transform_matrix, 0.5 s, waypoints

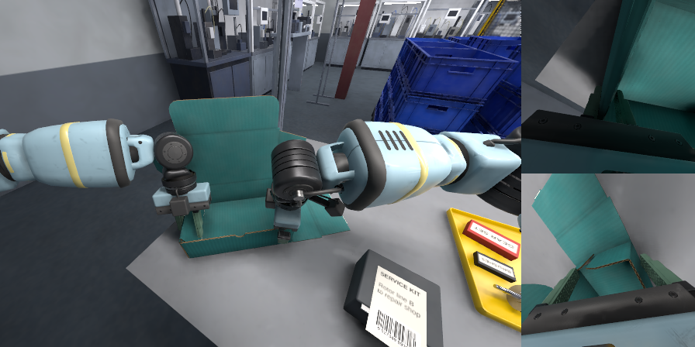R 482 -60 63, 29 -4 -96, -95 14 -29, 110. L 449 168 39, -36 -6 -93, 16 -99 0, 24. Base. Head 0 41. Camera 223 0 432, 75 0 -66, 0 -100 0
right matrix: -0.150 -0.946 0.287 0.482 -0.989 0.145 -0.040 -0.060 -0.004 -0.290 -0.957 0.063; gripper: 0.110
left matrix: 0.921 0.158 -0.356 0.449 0.148 -0.987 -0.056 0.168 -0.360 -0.001 -0.933 0.039; gripper: 0.024
base: 0.000 0.000 0.000
head: 0.000 0.722

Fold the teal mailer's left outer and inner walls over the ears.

right matrix: -0.150 -0.955 0.254 0.481 -0.989 0.145 -0.040 -0.060 0.001 -0.257 -0.966 0.056
left matrix: 0.922 0.158 -0.353 0.449 0.148 -0.987 -0.055 0.180 -0.357 -0.002 -0.934 0.037; gripper: 0.008
